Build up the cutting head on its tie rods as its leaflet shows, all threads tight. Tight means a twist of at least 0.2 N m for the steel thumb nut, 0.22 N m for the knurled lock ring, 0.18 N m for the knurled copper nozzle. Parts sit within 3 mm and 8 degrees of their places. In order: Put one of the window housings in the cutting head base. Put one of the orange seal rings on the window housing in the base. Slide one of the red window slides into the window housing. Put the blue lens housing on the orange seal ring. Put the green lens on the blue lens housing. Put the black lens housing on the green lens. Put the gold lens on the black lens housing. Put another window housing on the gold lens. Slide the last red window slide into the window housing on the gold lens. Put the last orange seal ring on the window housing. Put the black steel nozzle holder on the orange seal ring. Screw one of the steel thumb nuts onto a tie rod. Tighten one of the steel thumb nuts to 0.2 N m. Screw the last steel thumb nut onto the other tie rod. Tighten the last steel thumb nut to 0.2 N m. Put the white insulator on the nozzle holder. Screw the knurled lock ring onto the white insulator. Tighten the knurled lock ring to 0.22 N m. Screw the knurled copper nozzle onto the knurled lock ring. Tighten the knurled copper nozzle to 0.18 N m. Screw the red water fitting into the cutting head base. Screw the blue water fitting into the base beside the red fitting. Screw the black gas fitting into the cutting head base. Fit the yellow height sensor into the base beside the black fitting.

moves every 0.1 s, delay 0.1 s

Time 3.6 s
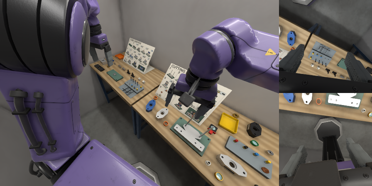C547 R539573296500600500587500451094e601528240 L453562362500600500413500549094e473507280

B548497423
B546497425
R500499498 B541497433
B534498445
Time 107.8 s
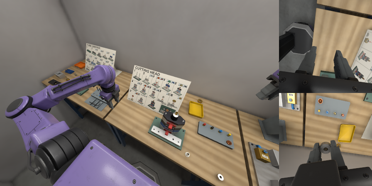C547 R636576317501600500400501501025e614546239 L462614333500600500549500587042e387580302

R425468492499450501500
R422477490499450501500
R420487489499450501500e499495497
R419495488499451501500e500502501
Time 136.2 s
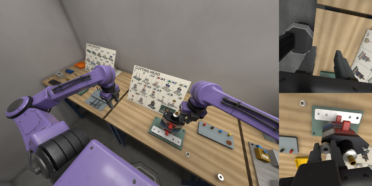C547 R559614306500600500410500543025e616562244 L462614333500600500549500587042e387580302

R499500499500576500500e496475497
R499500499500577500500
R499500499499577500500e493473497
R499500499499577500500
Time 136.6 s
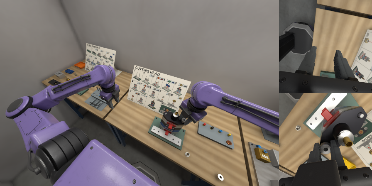C547 R559615306500600501477499597025e614553243 L462614333500600500549500587042e387580302

R499500499499576500500e490473497
R500500500499576500500
R500499500500576500500e487472497
R500500499500577500500
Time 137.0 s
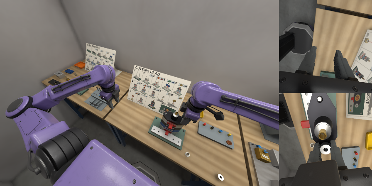C547 R559614306500600500561500579024e611543242 L462614333500600500549500587042e387580302

R500499499500577500500e484472497
R500499499500577500500
R500499499499576500500e480472497
R500499499499576500500
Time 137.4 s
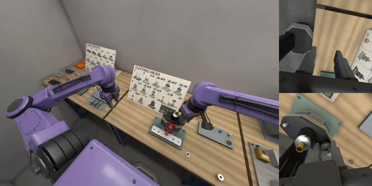C547 R559615306500600500600500502024e605533240 L462614333500600500549500587042e387580302

R500499499499576500500e474471497
R500499499500576500500e472471497
R500499499500576499500
R500499499500576499500e466473497
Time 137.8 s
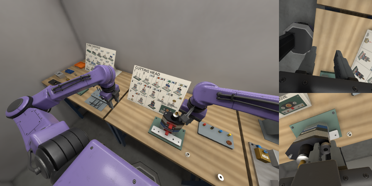C547 R559615306499600500564500423024e596524239 L462614333500600500549500587042e387580302

R500500500500577499500
R500499500500573500500e464479498
R500499500500553500500
hold
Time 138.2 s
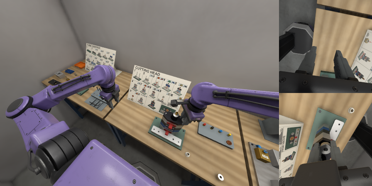C547 R559615306500600500488500401025e584516239 L463614333500600500549500587042e388580302

R501499500500510500500
hold
hold
R501499500500506500500
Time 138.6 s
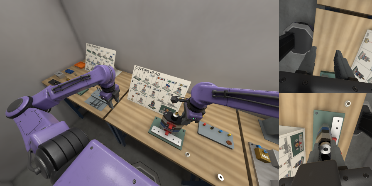C547 R559615306500600500480500402025e583515239 L462614333500600500549500587042e387580302

R501499500500511500500
R501499500500511500500
hold
hold
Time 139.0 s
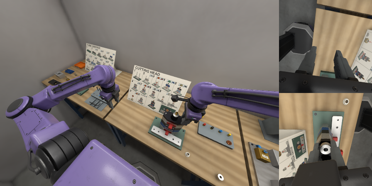C547 R559615306499600500470500405025e581515239 L462614333500600500549500587042e387580302

hold
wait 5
R500499500500500500510
R500499500500500500506
hold
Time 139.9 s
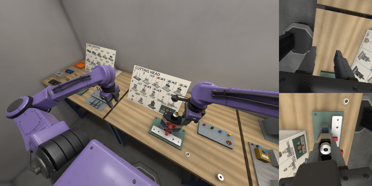C547 R559615306500600500470500405035e581515238 L462614333500600500549500587042e387580302

hold
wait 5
R500501499
hold
hold
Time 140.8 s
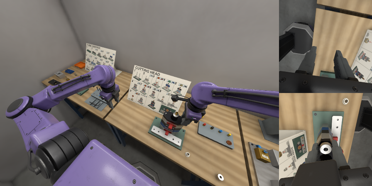C547 R559615306500600500470500405031e581515238 L462614333500600500549500587042e387580302

R500500500
hold
R500499500
R500494500
R500487500500498500500
R501479499500487500500e509499490
R502474497500473500500e518501487
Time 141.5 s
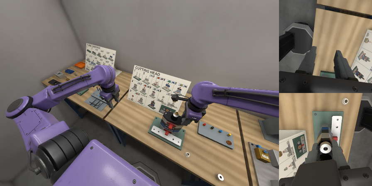C547 R559612306500600500471500404031e581514237 L462614333500600500549500587042e387580302

R507474491500458500500e529505483
R512479485500448500500e536509481
R518491477500443500500e543515477
R524503471500442500500e547521475
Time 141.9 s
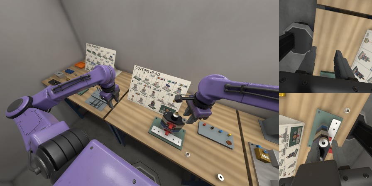C547 R561604303500600500518500402031e593516230 L462614333500600500549500587042e387581302

R530517463500442500500e551528470
R534528457500443499515e552534466
R536539453500444499500e551541462
R537544452499445499500e548547459
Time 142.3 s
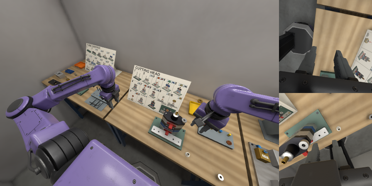C547 R571610290500600501576501435046e610527219 L462614333500600500549500587042e387581302

R537547452499445500500
R537548452499443500500
R537549452499442500500
R537549452500441499500e521567438
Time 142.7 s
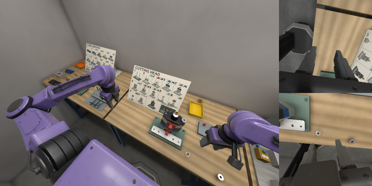C547 R584625274499600500600501495046e623546202 L462614333500600500549500587042e387581302

R537549452500442499500e511573432
R536548452500443499500
R532545456499447499500
R527540463499455499500
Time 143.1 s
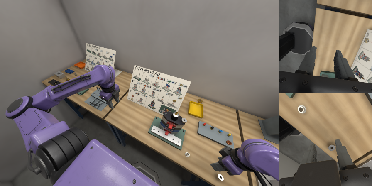C547 R596642259499600501581500559046e624571179 L462614333500600500549500587042e387581302

R518532476499470499500
R510525487499485499500
R504515495
hold
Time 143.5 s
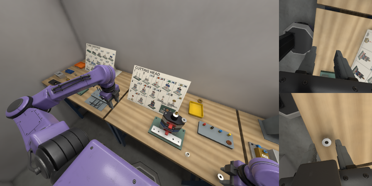C547 R602652251499600500556500583046e621581171 L462614333500600500549500587042e387580302

hold
hold
R501506500
R502512501
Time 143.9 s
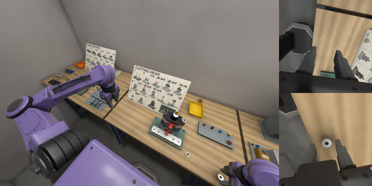C547 R602653251500600500556500583046e621580171 L462614333500600500549500587042e387580302

R502517502
R502517502
R500513501
hold
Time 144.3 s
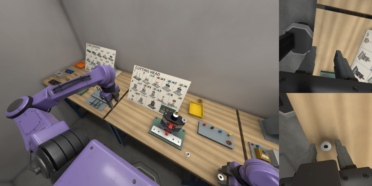C547 R603658251500600499556500583046e623577174 L462614333500600500549500587042e387580302

hold
R500500499501500500467
hold
hold
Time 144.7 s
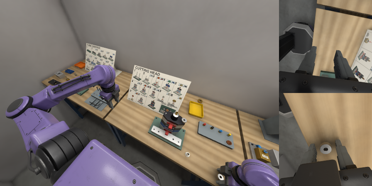C547 R603660251500600500556500583025e623577174 L462614333500600500549500587042e387580302

hold
hold
hold
R500493501
R498485502500498500500
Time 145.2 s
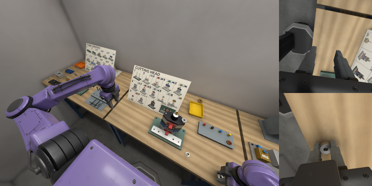C547 R603659251500600500556500583024e622578173 L462614333500600500549500587042e387580302

R491471509500490500500
R483460517499480500500
R474450527499469500500
R468444533499462500500
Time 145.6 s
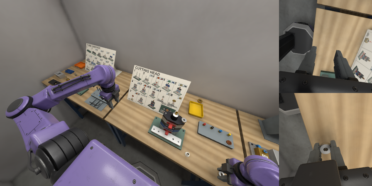C547 R598648256500600500540500592024e625571179 L462614333500600500549500587042e387580303

R464441537500458500500
R463439538500457501500
R462438537500456501500e492450549
R462438537500456501500
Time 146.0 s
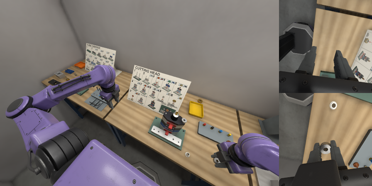C547 R587627268501600499492501600024e625551197 L462614333500600500549500587042e387580302

R462439538501456501500
R462439538500456501500
R462439538500457501500
R462438538500457501500e479474541
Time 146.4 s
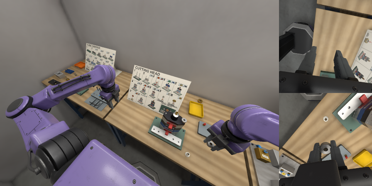C547 R574607280501600499445501583024e619537211 L462614333500600500549500587042e387580302

R462439538500456501500
R462439538500456501500
R463439538500456501500
R462439539501456501500
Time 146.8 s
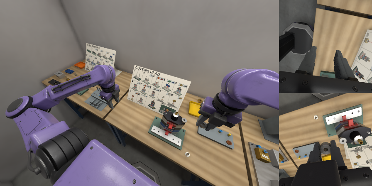C547 R562586293501600499411501546024e610530225 L462614333500600500549500587042e387580302

R461440539501453501500
R461443540501450501500e463493546
R462455539500446501500e464502548
R464470537500442500500e468511548
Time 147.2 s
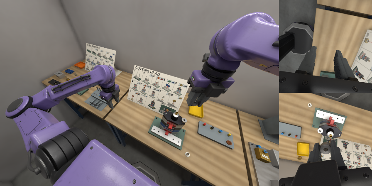C547 R549567306500600500400500491024e598527240 L462614333500600500549500587042e387580302

R469495532500439500500
R475517527501438501500
R483542520501439501500
R489560514500442501500e511562532
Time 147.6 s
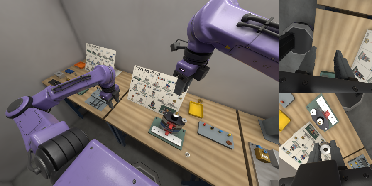C547 R540570316500600500431500428024e593536254 L463615333500600500549500587042e388580302

R495573507500447500500
R497578503500452500500
R499574501500459501500
R499565499500465501500e507568509
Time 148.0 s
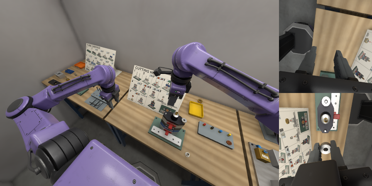C547 R538595318500600500483500402024e597559262 L462614333500600500549500587042e387580302

R500549499500475500500e503558506
R500533499501484500500e501543502
R500517500e499523501
hold
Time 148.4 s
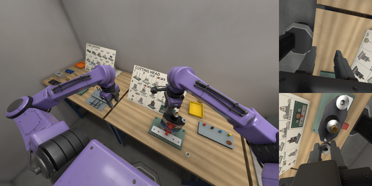C547 R538608317500600500506500400024e598575263 L462614333500600500549500587042e387580302

hold
hold
hold
R501504500
R501508500
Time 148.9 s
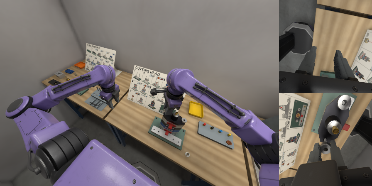C547 R538609318500600500506500400024e598576263 L462614333500600500549500587042e387580302

R501511500
R500511500
R500510500
R500508499
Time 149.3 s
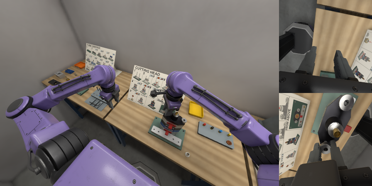C547 R538613318500600500506500400024e598579263 L462614333500600500549500587042e387580302

R500505499
hold
hold
R500502500500524500500
R500502500500549500500e505480498
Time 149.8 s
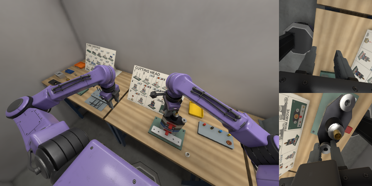C547 R538614318500600500506500400024e599579263 L462614333500600500549500587042e387580302

R500502500500570500500e504473498
R500501500499576500500
R500501500499577500500e502470497
R500501500499577500500
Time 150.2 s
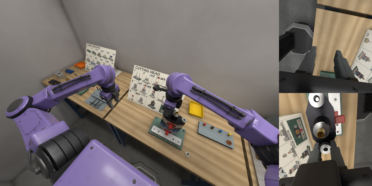C547 R538613318500600500436500423024e600569262 L462614333500600500549500587042e387580302

R500501500499576500500e500472496
R500501500500576500500
R500501500500576500500e497470495
R500501500500576500500
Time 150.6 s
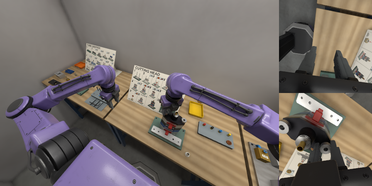C547 R538614318500600500400500502024e600559261 L462614333500600500549500587042e387580302

R500501499499576500500e493470495
R500501499499576500500
R500501499499576500500e490471495
R500501499499576500500
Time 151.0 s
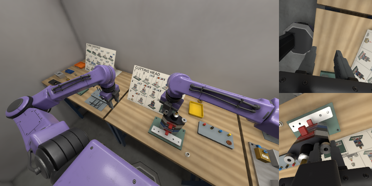C547 R538613318500600500439500579024e597548259 L462614333500600500549500587042e387580302

R500501500500576500500e486471495
R500501500500576500500
R500501500499576500500e481471494
R500501500499576500500
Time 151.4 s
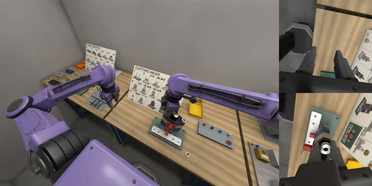C547 R538614318500600500523500597024e592538257 L462615333500600500549500587042e387581302

R500501500499576500500e476472493
R500501500499576499500
R500501500499576499500e472474493
R500501500500577500500
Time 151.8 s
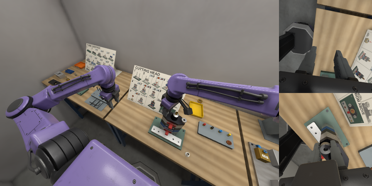C547 R538614318500600500590500544024e583528254 L462614333500600500549500587042e387580302

R500500500500576500500e469477492
R500500500500576500500
R500500500500576500500e464482492
R500500500500576500500
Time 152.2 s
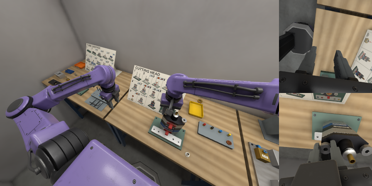C547 R538614318500600500590500457024e572520251 L462614333500600500549500587042e387580302

R500500500500576500500
R500500500500576499500e467490494
R500500500500576499500e480495497
R500500500500572499500e485497498
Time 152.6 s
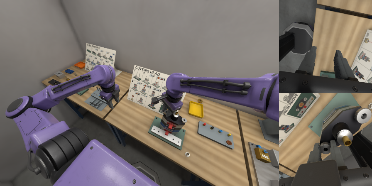C547 R538614318500600500523500403024e561517249 L462614333500600500549500587042e387580302

R500500500500551500500
R500500500500527500500
hold
hold
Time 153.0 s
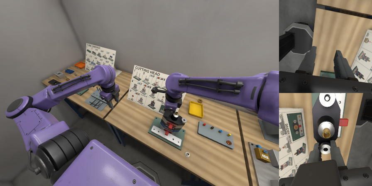C547 R538614318500600500468500405024e558516248 L462614333500600500549500587042e387580302

hold
R500500500500500500510
R500500500500500500507
hold
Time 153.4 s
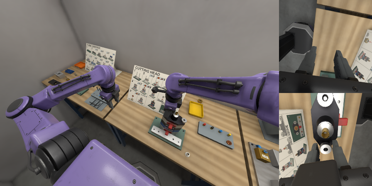C547 R538614318500600500468500405031e558516248 L462614333500600500549500587042e387580302

hold
R501500499500496500500
R501500499500477500500
R500500499500455500500
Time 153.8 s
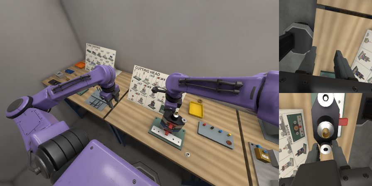C547 R538614317500600500473500404031e559516248 L462614333500600500549500587042e387580302

R500500500500437500500e533510507
R500500500500430500500
R501500500500429500500
R501500500500429500500e535517509
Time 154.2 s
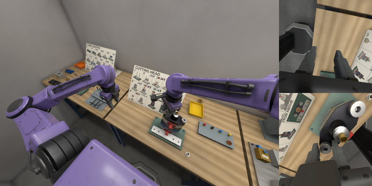C547 R538614317500600500548500412031e570519250 L462614333500600500549500587042e387580302

R500500500500429500500
R499500500500429500500e534523510
R500500500500429500500
R500500500500429500500
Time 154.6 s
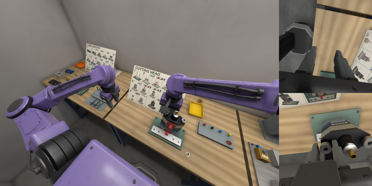C547 R538614317500600500597500476031e582527253 L462614333500600500549500587042e387581302

R501500500500429500500e526526508
R500500500500429500500
R500500500500429500500e523530508
R500500500500429500500
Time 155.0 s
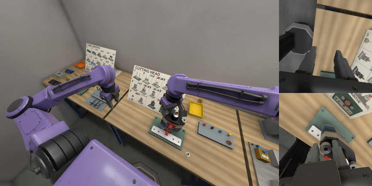C547 R538614318500600500583500556031e590535256 L462614333500600500549500587042e387580302

R500501500500429500500e519530507
R500501500500429500500
R500500500500429500500e515531507
R500500500500429500500
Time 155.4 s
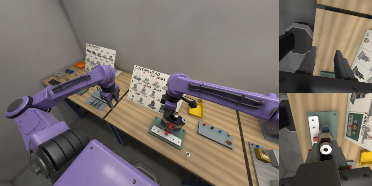C547 R538614318500600500514500599031e595545258 L462614333500600500549500587042e387580302

R500500500500429500500e511531506
R500500500500429500500
R500500499500429500500e508531505
R500500499501429500500
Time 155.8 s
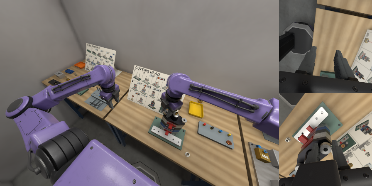C547 R538614318500600499436500577031e599555260 L462614333500600500549500587042e387580302

R500501499501428500500
R500501500500428500500e503529504
R500500500500429500500
R500500500500429500500e499531505
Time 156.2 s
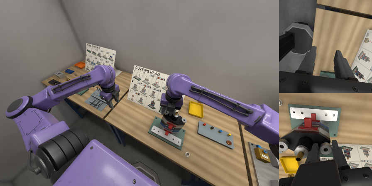C547 R538614317500600500400500504031e600565262 L462614333500600500549500587042e387581302

R500500500500429500500
R500501500500429500500e496532504
R500500500500429500500
R500500500500429500500
